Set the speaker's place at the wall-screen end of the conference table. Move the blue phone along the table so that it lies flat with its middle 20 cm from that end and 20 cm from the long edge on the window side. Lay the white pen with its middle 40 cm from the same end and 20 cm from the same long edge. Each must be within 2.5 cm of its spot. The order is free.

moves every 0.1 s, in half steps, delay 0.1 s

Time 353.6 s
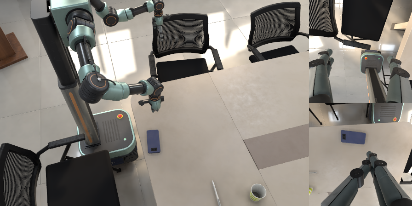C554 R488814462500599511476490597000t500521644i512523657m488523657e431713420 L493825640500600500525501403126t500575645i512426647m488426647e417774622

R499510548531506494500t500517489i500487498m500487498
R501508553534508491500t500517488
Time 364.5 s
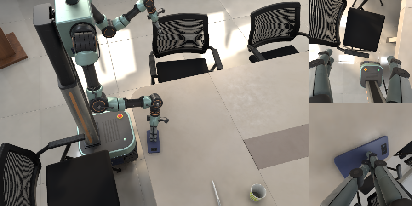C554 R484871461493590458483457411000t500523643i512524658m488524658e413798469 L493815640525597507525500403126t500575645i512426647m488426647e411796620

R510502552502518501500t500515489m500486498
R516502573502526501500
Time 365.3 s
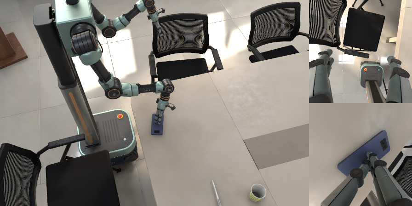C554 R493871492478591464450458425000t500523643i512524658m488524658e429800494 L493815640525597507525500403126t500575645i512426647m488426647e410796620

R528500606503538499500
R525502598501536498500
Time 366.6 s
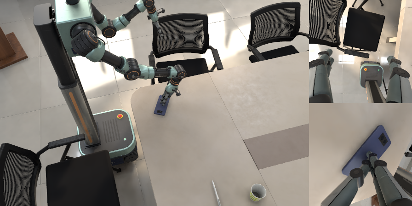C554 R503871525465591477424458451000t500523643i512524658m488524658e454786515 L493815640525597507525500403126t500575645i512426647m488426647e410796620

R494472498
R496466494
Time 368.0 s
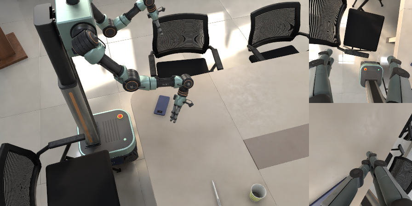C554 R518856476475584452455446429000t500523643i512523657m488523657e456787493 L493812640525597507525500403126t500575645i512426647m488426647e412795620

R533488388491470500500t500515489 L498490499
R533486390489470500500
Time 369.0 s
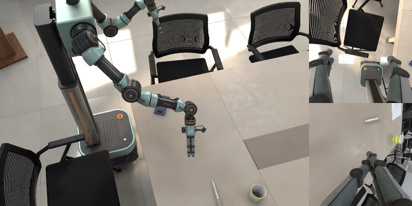C554 R536850418506574433493434425000t500523643i512523657m488523657e459778470 L493809640525597507525500403126t500575645i512426647m488426647e413795621

R509490469496490498500t500515489 L497498501
R502492486
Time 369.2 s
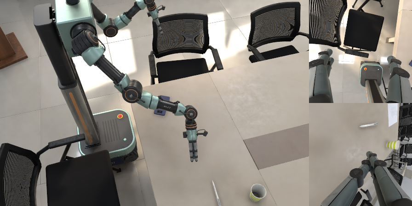C554 R538849413510573432497432426000t500523643i512523657m488523657e460777469 L493809640525597507525501403126t500575645i512426647m488426647e413795621

hold
Rt500516488
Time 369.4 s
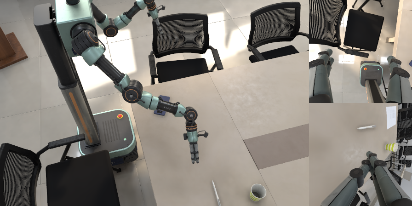C554 R539849412511573432497432427000t500523643i512523657m488523657e460777468 L493809640525597507525500403126t500575645i512426647m488426647e413795621

R497496501
Rt500515489
hold
L497500501
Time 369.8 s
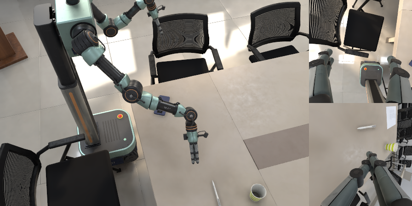C554 R539849412511573432497432427000t500523643i512523657m488523657e460777468 L493809640525597507525500403126t500575645i512426647m488426647e413795621

Rt500516488 L497502501
Re495512496 L497506501e502508501
Rt500515489 L497510501e502514501
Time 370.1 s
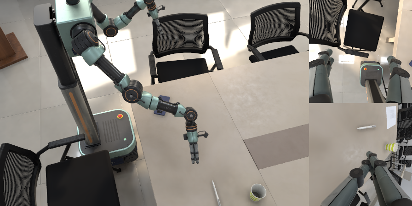C554 R539849412511573432497432427000t500523643i512523657m488523657e459778468 L493809640525597507525500403126t500575645i512426647m488426647e413795621

Re492520492 L497514501e502516501
R497494501e492518492 L497514501e502516501
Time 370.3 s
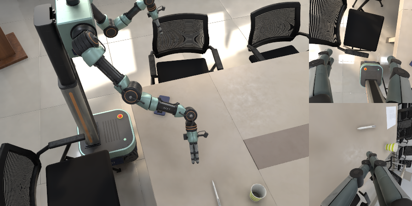C554 R539849412511573432497432427000t500523643i512523657m488523657e458780467 L493811640525597507525500403126t500575645i512426647m488426647e413797621

Rt500516488e491522492 L497518501e502520501
Re493524491 L497520501e502522501
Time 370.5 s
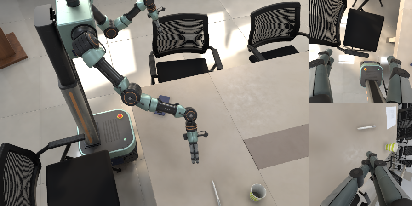C554 R539849412511573432497432427000t500523643i512523657m488523657e457783466 L493813640525597507525500403126t500575645i512426647m488426647e413799621

Rt500515489e493526491 L497524501e502526501
Re493528491 L497528501e500528500
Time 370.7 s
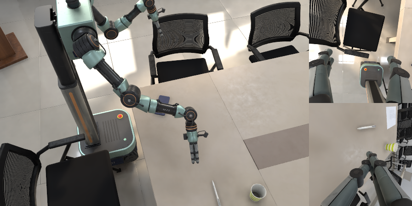C554 R539849412511573432497432427000t500523643i512523657m488523657e456786465 L493815640525597507525500403126t500575645i512426647m488426647e413802621

Re494530489 L497530501e500532500
Rt500516488e494532489 L497532501e502534501
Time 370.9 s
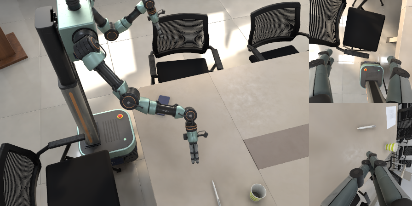C554 R539849412511573432497432427000t500523643i512523657m488523657e456787464 L493818640525597507525500403126t500575645i512426647m488426647e413803620

Re495534487 L497534501e502536501
Rt500515489e495534487 L497536501e502538501
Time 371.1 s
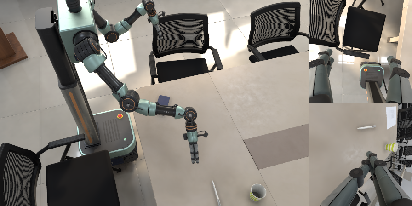C554 R539849412511573432497432427000t500523643i512523657m488523657e454793462 L493822640525597507525500403126t500575645i512426647m488426647e413809620

Re497534488 L497538501e502540501
R497496501500500500500e497536486 L497542501e502542501
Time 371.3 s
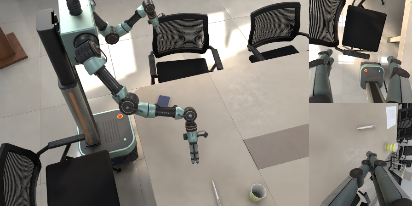C554 R539849412511573432497432427000t500523643i512523657m488523657e454796460 L493826640525597507525500403126t500575645i512426647m488426647e413813620

Rt500516488e497536486 L497542501e502542501
Re499536487 L497542501e502542501
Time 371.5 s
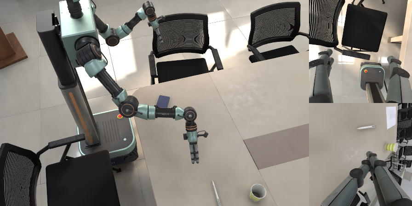C554 R539848412511573432497432427000t500523643i512523657m488523657e453800459 L493831640525597507525500403126t500575645i512426647m488426647e413818620

Rt500515489e501534487 L497544501e500544500
Re502534490 L499546502e500544500
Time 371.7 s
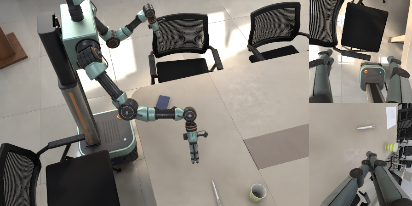C554 R539849412511573432497432427000t500523643i512523657m488523657e453804457 L493835640525597507525500403126t500575645i512426647m488426647e413822620

Re504534491 L499546502e500544500
Rt500516488e504534491 L497548503e498544499
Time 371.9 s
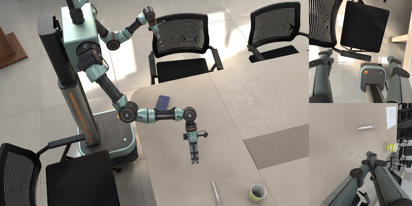C554 R539849412511573432497432427000t500523643i512523657m488523657e453807456 L493840640525597507525500403126t500575645i512426647m488426647e413827620

Re504532491 L497548503e497544501
Rt500515489e506530492 L497544501e498542499
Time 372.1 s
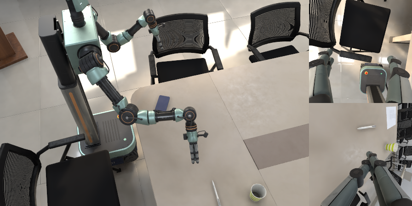C554 R539849412511573432497432427000t500523643i512523657m488523657e453809455 L493844640525597507525501403126t500575645i512426647m488426647e413829620

Re506530492 L497542501e500542500
Re508530492 L497540501e500542500
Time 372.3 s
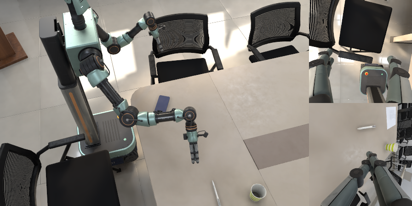C554 R539848412511573432497432427000t500523643i512523657m488523657e453813454 L493849640525597507525501403126t500575645i512426647m488426647e412834620

Re507530494 L497540501e502542501
Re507530494 L497540501e503542499
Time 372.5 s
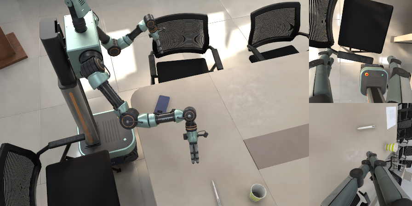C554 R539849412511573432497432426000t500523643i512523657m488523657e453817453 L493855640525597507525501403126t500575645i512426647m488426647e412840620

Re509530495 L497540501e501542498
Re509530495 L499540502e502542501
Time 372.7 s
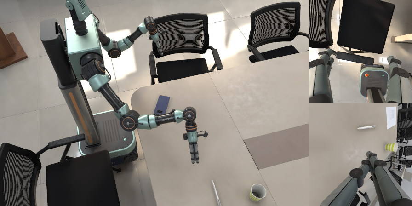C554 R539848412511573432497432427000t500523643i512523657m488523657e454820452 L493859640525597507525501403126t500575645i512426647m488426647e412845620

Re509530495 L499540502e502542501
Re511530496 L497540501e502542501
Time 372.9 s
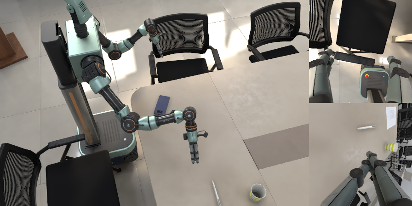C554 R539848412511573432497432427000t500523643i512523657m488523657e454822451 L493863640525597507525501403126t500575645i512426647m488426647e412847620

Re510530498 L497540501e503544499
Re512530498 L497536501e503542499
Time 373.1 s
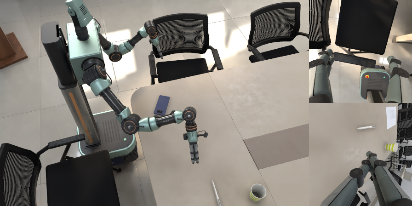C554 R539848412511573432497432427000t500523643i512523657m488523657e455825450 L493867640525597507525501403126t500575645i512426647m488426647e412851620

Re512530498 L497536501e504542500
Re512528498 L498532499e504540500
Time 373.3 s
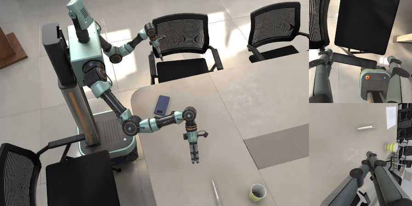C554 R539848412511573432497432426000t500523643i512523657m488523657e457830450 L493872640525597507525501403126t500575645i512426647m488426647e413858621

Re511526500 L500530500e504534500
Re510522502 L499528502e502530501
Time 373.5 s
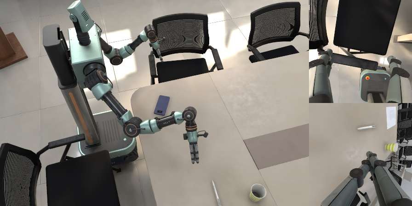C554 R539848412511573432497432426000t500523643i512523657m488523657e457831450 L493875640525597507525501403126t500575645i512426647m488426647e413860620

Re510518502 L497526501e500526500
R497498501e507516503 L497522501e500524500
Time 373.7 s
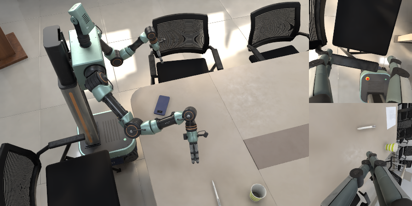C554 R539848412511573432497432427000t500523643i512523657m488523657e458834449 L493878640525597507525501403126t500575645i512426647m488426647e413865621

Re507516503 L497520501e500520500
Re506514502 L499516502e502518501
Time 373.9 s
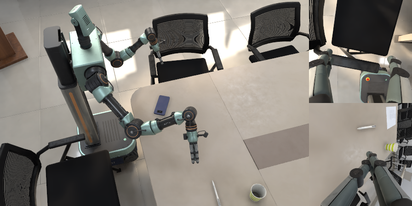C554 R539848412511573432497432427000t500523643i512523657m488523657e459835449 L493881640525597507525500403126t500575645i512426647m488426647e413867620

L499514502e500514500
R497498501 L497510501e500510500
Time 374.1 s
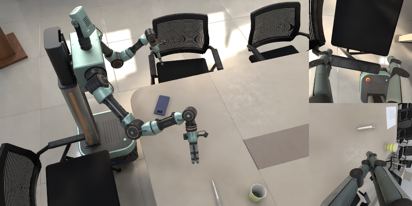C554 R539848412511573432497432427000t500523643i512523657m488523657e459837449 L493882640525597507525501403126t500575645i512426647m488426647e413868621

L497506501e500508500
L497504501
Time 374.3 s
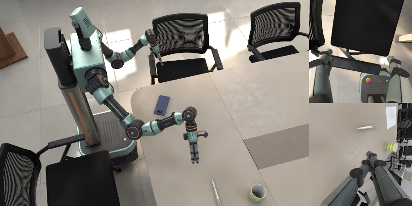C554 R539848412511573432497432427000t500523643i512523657m488523657e459837449 L493883640525597507525501403126t500575645i512426647m488426647e413869621

hold
hold
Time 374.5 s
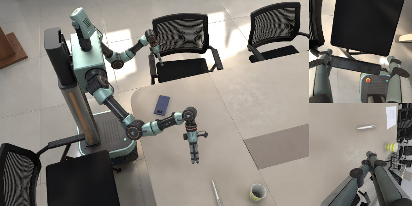C554 R539848412511573432497432427000t500523643i512523657m488523657e460837449 L493884640525597507525500403126t500575645i512426647m488426647e413870621

R505504493498496499500
R514510482498494499500
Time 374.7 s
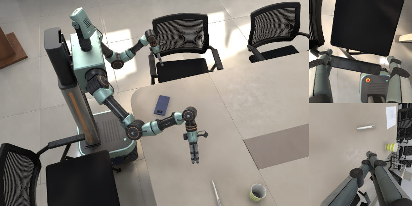C554 R539848412511573432497432427000t500523643i512523657m488523657e460837449 L493884640525597507525500403126t500575645i512426647m488426647e413870621

R529520464498490499500
R541528450497486497500
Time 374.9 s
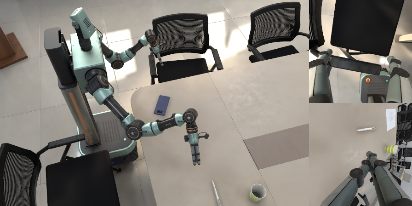C554 R541850409513572432499432427000t500523643i512523657m488523657e460837449 L493884640525597507525500403126t500575645i512426647m488426647e413870621

R554538436493480495500
R562544427492476494500
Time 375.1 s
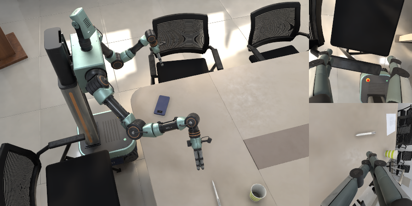C554 R548855401519571432504430428000t500523643i512523657m488523657e461836450 L493884640525597507525500403126t500575645i512426647m488426647e413870621

R562542429493478495500
R551534442495480496500
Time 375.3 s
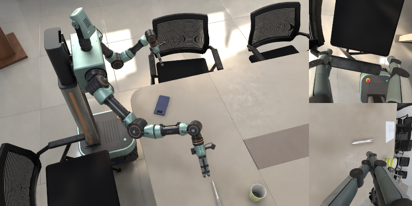C554 R553859395524569432507429430000t500523643i512523657m488523657e462835450 L493884640525597507525500403126t500575645i512426647m488426647e413870621

R535524459495486496500
R520514474495490496500
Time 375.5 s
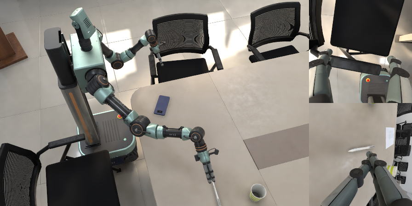C554 R558862389529568433511428432000t500523643i512523657m488523657e466832452 L493884640525597507525501403126t500575645i512426647m488426647e413870621

R509504489
hold
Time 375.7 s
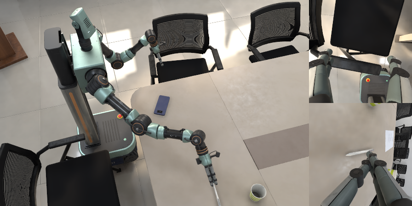C554 R560864387531567433512427433000t500523643i512523657m488523657e467830453 L493884640525597507525500403126t500575645i512426647m488426647e413870621

R499496502500500500500
R497496503
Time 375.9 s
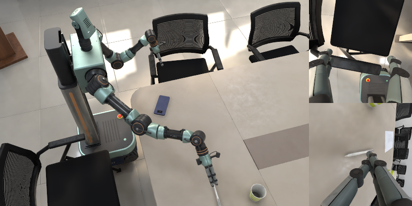C554 R560864387531567433512427433000t500523643i512523657m488523657e467830453 L493884640525597507525500403126t500575645i512426647m488426647e413870621

hold
hold
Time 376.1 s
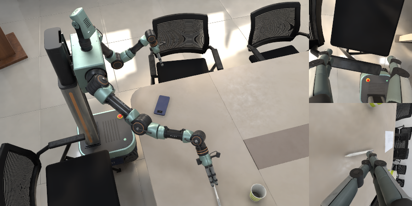C554 R560864387531567433512427433000t500523643i512523657m488523657e467830453 L493884640525597507525501403126t500575645i512426647m488426647e413870621

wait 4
R497494503
hold
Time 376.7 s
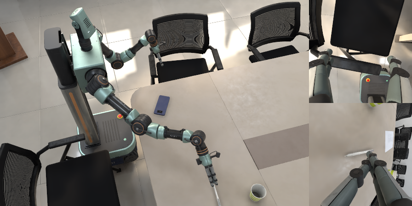C554 R560864387531567433512427433000t500523643i512523657m488523657e467830453 L493884640525597507525501403126t500575645i512426647m488426647e413870621

R497496501
hold
